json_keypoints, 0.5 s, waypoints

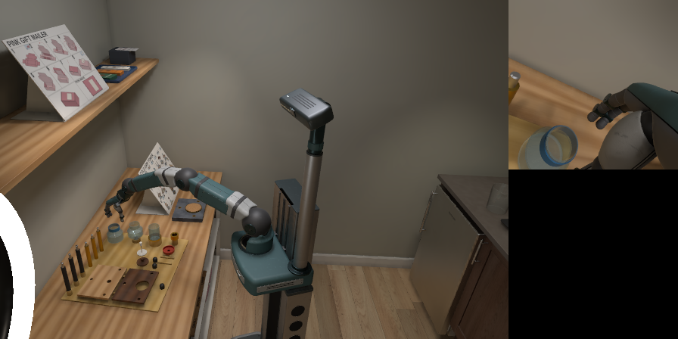R 620 -532 141, -1 0 -100, 72 -70 0, 69, tips 15 5 125, 24 88 126, 6 89 126. Base. Camera 454 1134 1252, -28 -84 -47, -96 29 4
{"arm": {"points": [620.4, -532.1, 261.1, 587.9, -501.2, 141.2, 651.5, -563.2, 140.9], "thumb": [15.1, 4.7, 125.1], "index": [23.5, 88.5, 125.8], "middle": [6.4, 88.6, 125.5]}, "base": [0.0, 0.0, 0.000]}

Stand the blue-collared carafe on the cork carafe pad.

{"arm": {"points": [634.8, -525.8, 244.6, 602.6, -495.1, 124.6, 666.6, -557.0, 124.6], "thumb": [15.3, 4.3, 125.1], "index": [23.6, 88.3, 125.8], "middle": [6.3, 88.8, 125.6]}}
